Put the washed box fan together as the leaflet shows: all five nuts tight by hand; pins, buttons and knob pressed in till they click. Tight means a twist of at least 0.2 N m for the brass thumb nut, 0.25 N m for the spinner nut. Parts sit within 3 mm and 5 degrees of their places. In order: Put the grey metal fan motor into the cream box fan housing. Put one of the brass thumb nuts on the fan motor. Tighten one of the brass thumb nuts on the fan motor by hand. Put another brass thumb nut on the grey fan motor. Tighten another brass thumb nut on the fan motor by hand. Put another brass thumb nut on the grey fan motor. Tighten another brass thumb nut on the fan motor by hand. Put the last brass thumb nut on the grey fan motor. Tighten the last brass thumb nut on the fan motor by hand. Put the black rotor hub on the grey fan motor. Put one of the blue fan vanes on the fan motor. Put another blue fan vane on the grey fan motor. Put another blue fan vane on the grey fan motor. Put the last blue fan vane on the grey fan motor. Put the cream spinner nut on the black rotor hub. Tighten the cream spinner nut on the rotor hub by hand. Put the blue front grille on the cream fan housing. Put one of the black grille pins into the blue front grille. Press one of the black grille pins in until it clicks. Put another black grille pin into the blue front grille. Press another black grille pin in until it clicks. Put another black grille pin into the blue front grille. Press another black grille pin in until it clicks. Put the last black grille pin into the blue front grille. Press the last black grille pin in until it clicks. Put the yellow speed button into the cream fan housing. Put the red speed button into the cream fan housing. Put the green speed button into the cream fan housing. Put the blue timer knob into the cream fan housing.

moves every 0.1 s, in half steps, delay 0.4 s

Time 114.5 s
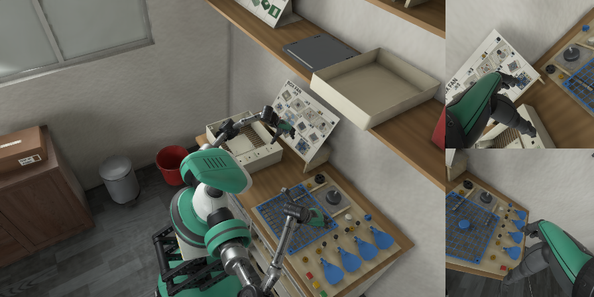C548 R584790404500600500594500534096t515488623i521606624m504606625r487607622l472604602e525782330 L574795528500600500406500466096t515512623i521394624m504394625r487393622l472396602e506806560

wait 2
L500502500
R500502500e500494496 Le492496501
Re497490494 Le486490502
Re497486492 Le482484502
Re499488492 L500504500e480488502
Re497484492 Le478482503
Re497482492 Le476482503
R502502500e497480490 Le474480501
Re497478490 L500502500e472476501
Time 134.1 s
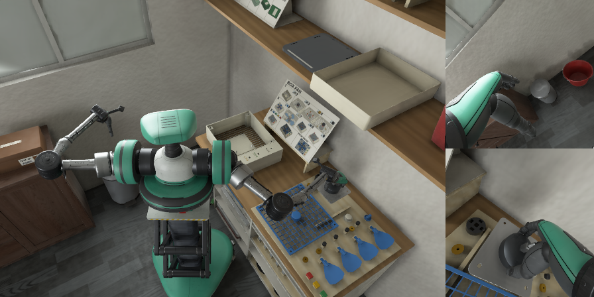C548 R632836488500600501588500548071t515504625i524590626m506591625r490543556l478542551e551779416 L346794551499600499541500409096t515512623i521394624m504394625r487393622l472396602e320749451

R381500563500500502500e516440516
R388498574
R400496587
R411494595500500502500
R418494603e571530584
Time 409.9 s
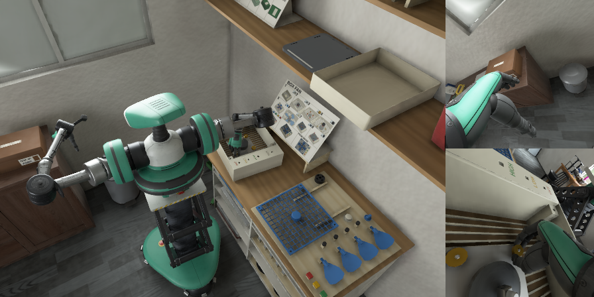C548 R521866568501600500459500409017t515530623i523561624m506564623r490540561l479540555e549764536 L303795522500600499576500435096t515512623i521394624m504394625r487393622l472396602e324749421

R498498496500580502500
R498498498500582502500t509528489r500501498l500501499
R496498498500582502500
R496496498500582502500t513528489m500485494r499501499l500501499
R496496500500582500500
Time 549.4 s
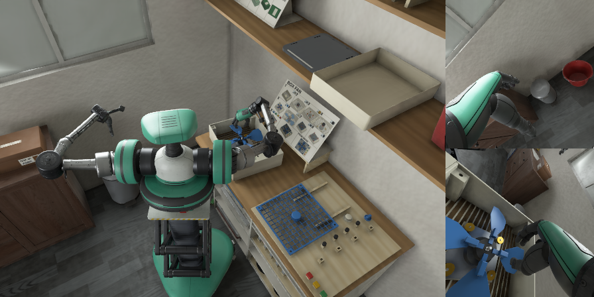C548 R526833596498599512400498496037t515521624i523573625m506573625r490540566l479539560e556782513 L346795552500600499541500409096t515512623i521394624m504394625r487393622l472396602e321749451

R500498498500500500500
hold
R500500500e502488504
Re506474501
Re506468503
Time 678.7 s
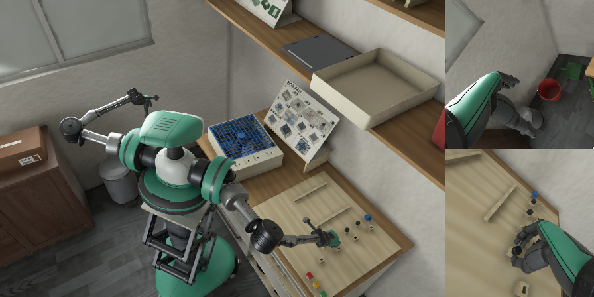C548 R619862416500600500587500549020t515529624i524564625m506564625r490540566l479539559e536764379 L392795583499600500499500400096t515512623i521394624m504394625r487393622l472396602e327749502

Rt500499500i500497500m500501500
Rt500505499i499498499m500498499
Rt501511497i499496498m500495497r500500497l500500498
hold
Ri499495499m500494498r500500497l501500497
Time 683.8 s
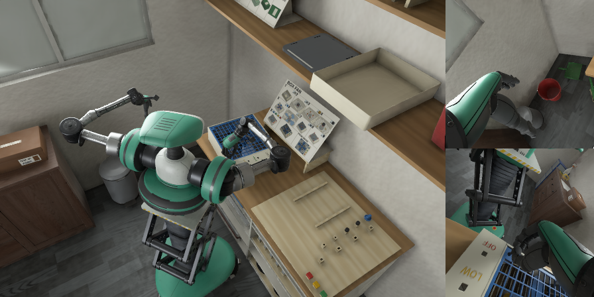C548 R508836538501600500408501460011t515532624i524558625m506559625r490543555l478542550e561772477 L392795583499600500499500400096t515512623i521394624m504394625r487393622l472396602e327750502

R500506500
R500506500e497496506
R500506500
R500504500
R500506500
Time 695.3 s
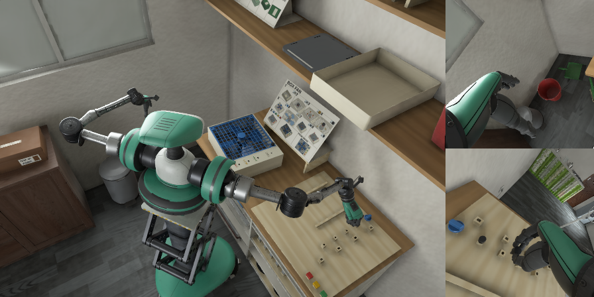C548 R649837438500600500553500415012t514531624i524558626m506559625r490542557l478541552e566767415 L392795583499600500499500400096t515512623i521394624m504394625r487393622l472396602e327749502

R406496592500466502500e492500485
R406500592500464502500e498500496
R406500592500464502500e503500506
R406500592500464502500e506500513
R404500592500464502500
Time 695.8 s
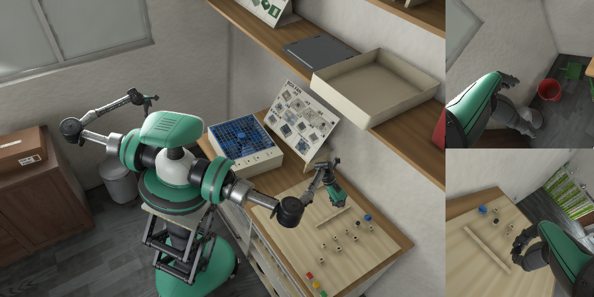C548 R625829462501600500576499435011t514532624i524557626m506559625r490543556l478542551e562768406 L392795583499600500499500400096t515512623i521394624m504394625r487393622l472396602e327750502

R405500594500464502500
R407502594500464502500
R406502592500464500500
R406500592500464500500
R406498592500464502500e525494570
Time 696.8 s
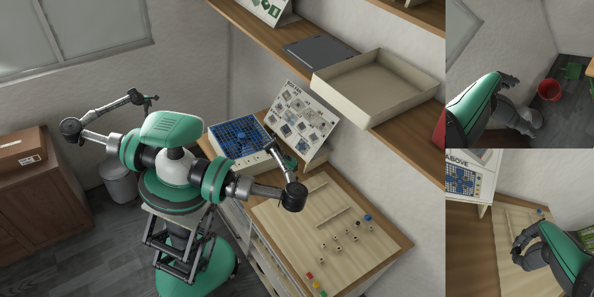C548 R577828508501600500600499493011t514532624i524558626m506559625r490543556l478542551e570766428 L392794583499600500499500400096t515512623i521394624m504394625r487393622l472396602e327749502

R408498590502466502500i497489496
R408498590502466500500e484496599
R408498592502464500500e478492597
R406498592500464500500e471496594
R406498590500464502500e464500589
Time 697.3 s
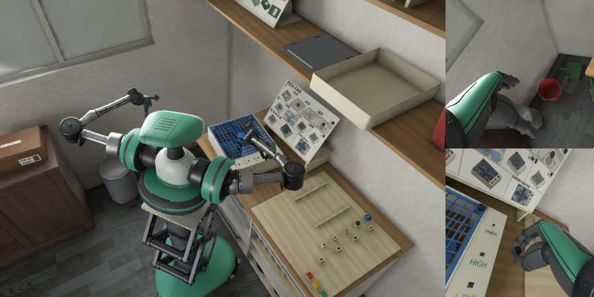C548 R552828532500600500597500525011t514532624i524558626m506559625r490543556l478542551e570766453 L392795583499600500499500400096t515512623i521394624m504394625r487393622l472396602e327750502

R408498590502464502500m500496499e458500586
R408500590502464500500e452502582
R408498590502466500500e445504579
R408496592502466502500e440502574
R408500592502464502500e438506568
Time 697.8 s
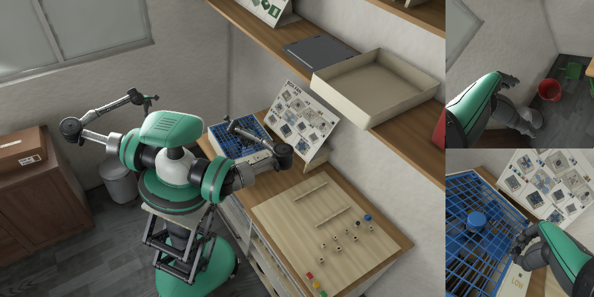C548 R525828559500600500581500558011t514532624i523558626m506559625r490543556l478542551e561764479 L392795583499600500499500400096t515512623i521394624m504394625r487393622l472396602e327750502

R408498592502464500500e431506565
R410498590502466500500e425508562
R412500589502466502500e424510554
R417504583502468502500e423514546
R430510571502472502500e428516537
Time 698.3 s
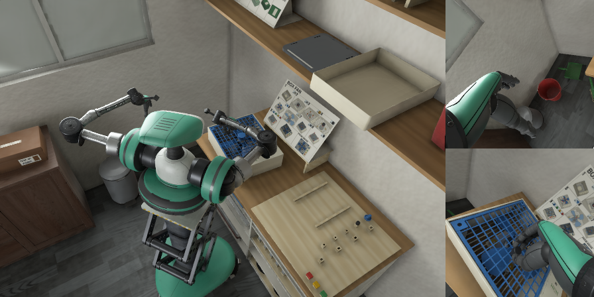C548 R502828581500600500561500579011t514532624i523558626m506559626r490543556l478542551e544766499 L392795583499600500499500400096t515512623i521394624m504394625r487393622l472396602e327749502

R457524546504482500500
R484536520504492500500
R499526506
R504510502
hold
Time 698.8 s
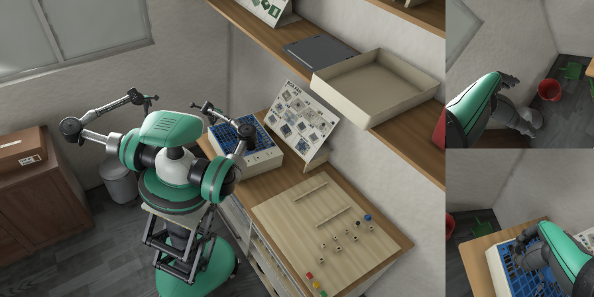C548 R481831600500600500538500592011t514532624i523558626m506559626r490543556l478542551e524769510 L392795583499600500499500400096t515512623i521394624m504394625r487393622l472396602e327749502

hold
hold
hold
hold
R502498500
hold
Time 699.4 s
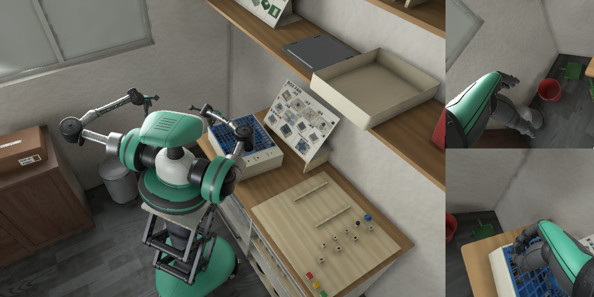C548 R481834601500600501538499593011t514532624i523558626m506559626r490543556l478542551e523771510 L392795583499600500499500400096t515512623i521394624m504394625r487393622l472396602e327749502

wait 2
R502506502
R503512506
hold
Ri498488495m500497498
hold
R500500500
hold
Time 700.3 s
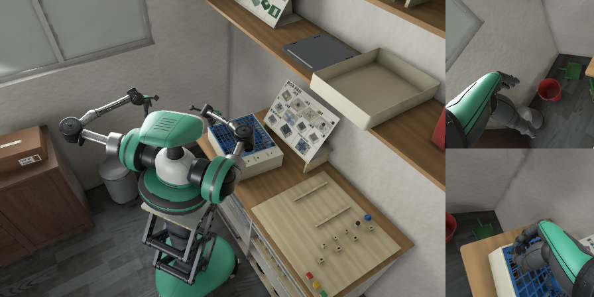C548 R482836602500600501538499593011t514532624i523558626m506559626r490543556l478542551e523772510 L392795583499600500499500400096t515512623i521394624m504394625r487393622l472396602e327749502

R500504500
R500506500
R500506500
R500506500
R500504500t505515495m500497499
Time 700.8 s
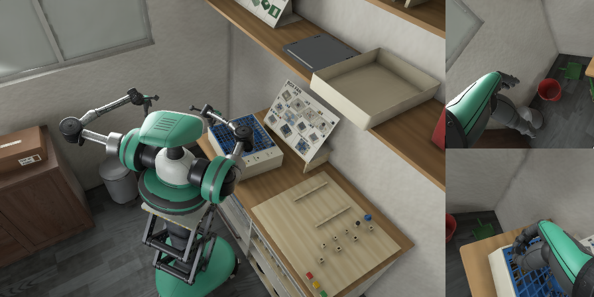C548 R482836602500600501538499593011t514532624i524557626m506559625r490543556l478542551e522772510 L392795583499600500499500400096t515512623i521394624m504394625r487393622l472396602e327749502

R500504500
R500504500
R500506500
R500506500
R500506500
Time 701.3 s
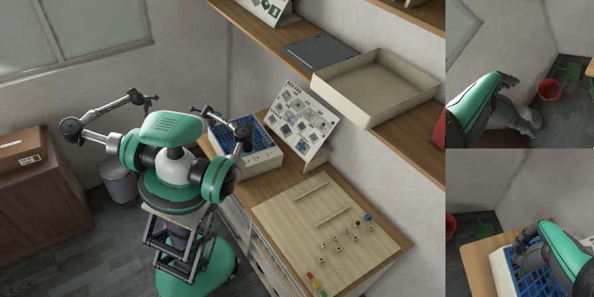C548 R482838602500600501538499593011t514532624i524558626m506559625r490543556l478542551e522773510 L392795583499600500499500400096t515512623i521394624m504394625r487393622l472396602e327749502

R500506500
R500504500
R500504500
R500504500
R500506500
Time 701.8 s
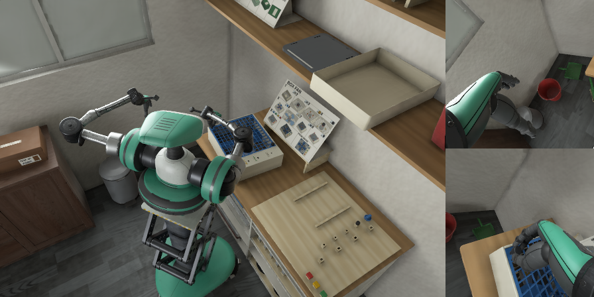C548 R482839603500600501538499593011t515532624i524558626m506559625r490543556l478542551e522774510 L392795583499600500499500400096t515512623i521394624m504394625r487393622l472396602e327749502

R502508500
R502510500
R502508500
R500504500
hold
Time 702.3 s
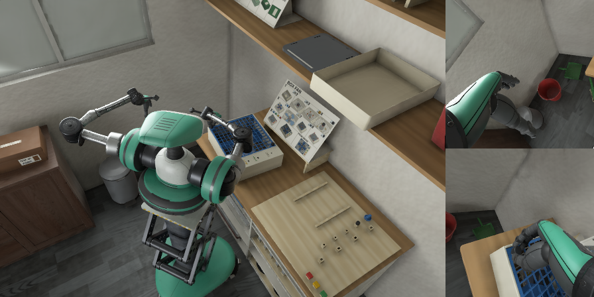C548 R482841603500600501537499593011t515532624i524558626m506559625r490543556l478542551e521775510 L392795583499600500499500400096t515512623i521394624m504394625r487393622l472396602e327749502

hold
Rt502511497i498491497
Rt501504499i499497499m500499500
Rt500499500i500501500m500501500
Rt500499500i500501500m500502500
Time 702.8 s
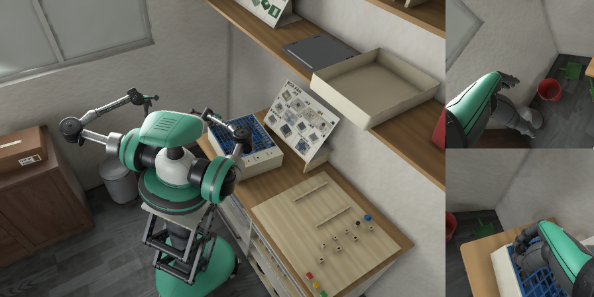C548 R482842602500600501538499593011t515532624i524558626m506559625r490543556l478542551e521776510 L392795583499600500499500400096t515512623i521394624m504394625r487393622l472396602e327749502

Rt500499500i500502500m500502500
Rt500498500i500502500m500503500
Rt500495500i500507500m500506500r500499501l500499501
Rt500495500i500507500m500506500r500497503
Rr500498506l501498505
Rt501499500l501499503
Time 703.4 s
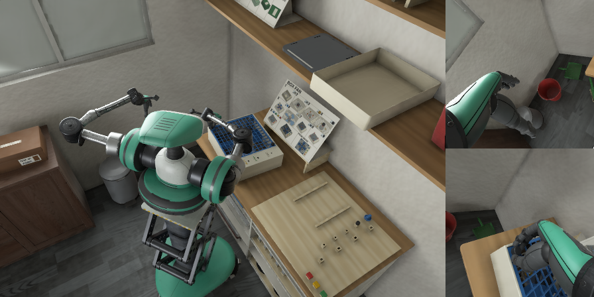C548 R482842602500600501538499593016t514529624i524560626m506561626r490543556l478542551e521776510 L392795583499600500499500400096t515512623i521394624m504394625r487393622l472396602e327749502

Rr500500503l501499505
R500498500t500502500r500500502l500499504
R500496500t500502500r500500502l500499504
R500482502498500500500r500500502l500500502
R503472508496500500500r500500502
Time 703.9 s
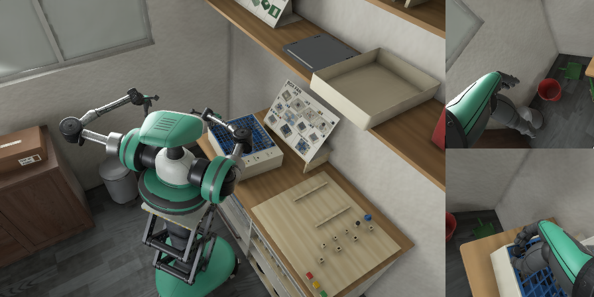C548 R482842602500600501538499593028t515524624i524567626m506568626r490540562l479540556e521776510 L392795583499600500499500400096t515512623i521394624m504394625r487393622l472396602e327749502

R510480519r500500502
R516496528e482514504
R513510523e484524502
R505516509e492522499
R500510502
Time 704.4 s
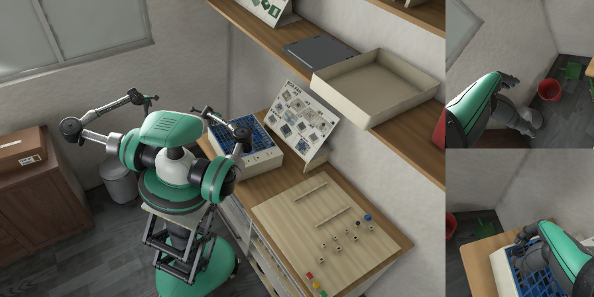C548 R482838604500600500538500593026t515526624i524567626m506568626r490540565l478539559e520774511 L392795583499600500499500400096t515512623i521394624m504394625r487393622l472396602e327749502

hold
Ri499500499
hold
R502502500
R505482495
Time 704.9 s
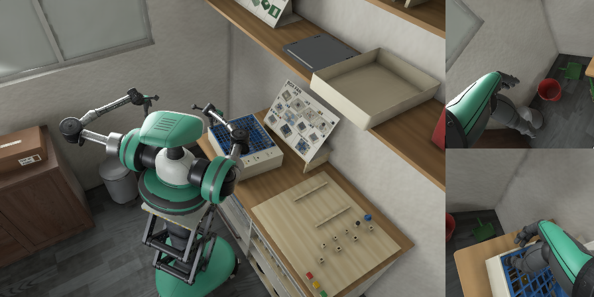C548 R484839607500600500538501593026t515526624i524567626m506568626r490540566l478539559e517778511 L392794583499600500499500400096t515512623i521394624m504394625r487393622l472396602e327750502

R514460486500502500500
R540462465500508500500
R567480439500514500500
R587492423500516500500e600488447
R595496416500516500500e599488438
R596500414498518500500e590492431
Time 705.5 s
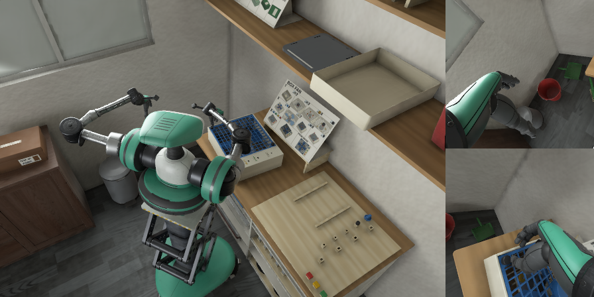C548 R486834606500600499539501592026t515526624i523567625m506568626r490540566l478539559e524775509 L392795583499600499499499400096t515512623i521394624m504394625r487393622l472396602e327750502

R594502414498518500500t500499500e582496426
R596502414498518500500e575494420
R596502412498518500500e568494415
R596502412498518500500e560494412
R596500414498518500500i500501500m500501500e551492409
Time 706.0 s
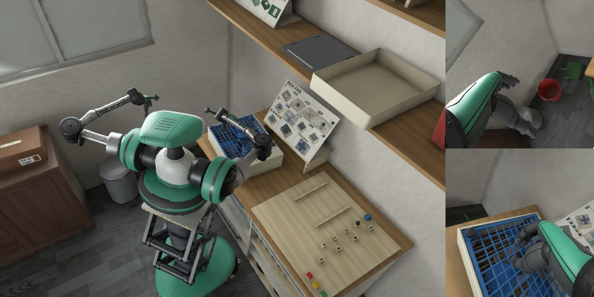C548 R510833585499600500552500585026t515526624i523567625m506568626r490540566l478539559e550773493 L392795583499600500499500400096t515512623i521394624m504394625r487393622l472396602e327749502

R596500414498518500500e543492406
R596500414498518500500e536492401
R596502414498518500500e528494400
R596500414498518498500e520492399
R596500414498518498500
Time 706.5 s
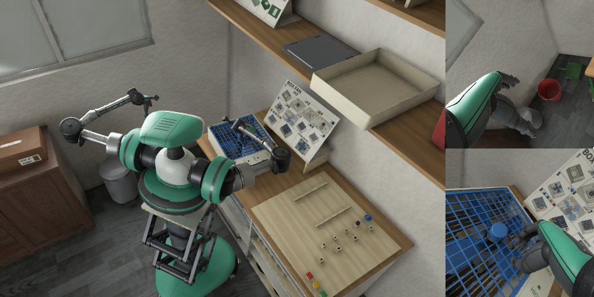C548 R538833560499600501567500574028t515525624i523568625m506568626r490540566l478539559e566772468 L392795583499600500499500400096t515512623i521394624m504394625r487393622l472396602e327750502

R594500414498518500500
R592502414498518500500
R595500416500518500500t500499500
R595500416500518500500
R595500416498518500500
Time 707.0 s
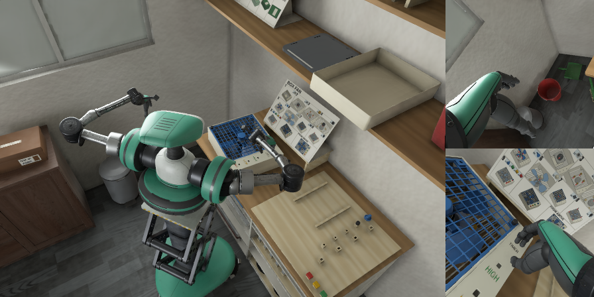C548 R562833539500600500577500563028t515525624i523568625m507569626r490540566l478539559e571770441 L392795583499600500499500400096t515512623i521394624m504394625r487393622l472396602e327749502

R595500416498518500500
R595498416500518500500
R594500414500518498500
R594500414500518498500i500501500m500501500
R595498416500518500500e479500458 Le500500500
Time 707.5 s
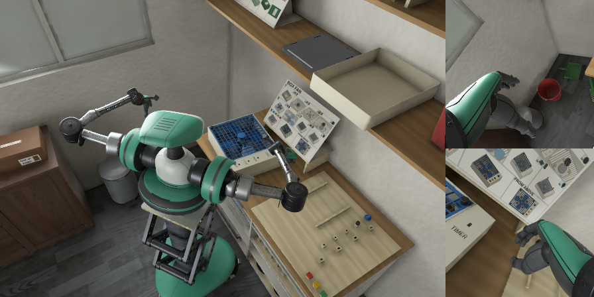C548 R587833517499600500587501550029t515525624i523568625m507569626r490540566l478539559e567767418 L392795583499600500499500400096t515512623i521394624m504394625r487393622l472396602e327749502

R595500416500518500500
R595500416500518500500
R595500416500518500500
R595498416500518498500
R593500416500518498500
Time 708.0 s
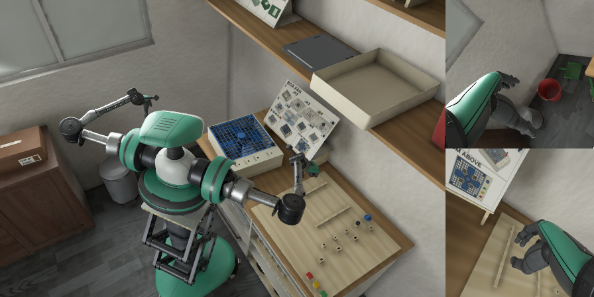C548 R613833494499600500594501534029t515525624i523569625m507569626r490540566l478539559e562766406 L392795583499600500499500400096t515512623i521394624m504394625r487393622l472396602e327749502

R593500416500518500500
R595500416500518500500t500499500
R595500416500518498500
R593502418500516498500
R587520423500516498500
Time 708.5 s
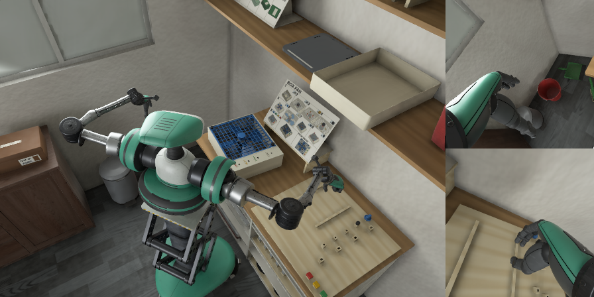C548 R641833469499600500599501517029t515525624i523569625m507569626r490540566l478539559e561765404 L392795583499600500499500400096t515512623i521394624m504394625r487393622l472396602e327749502

R576540432500516500500
R555564453500512500500
R531580474
R513572488
R504554498
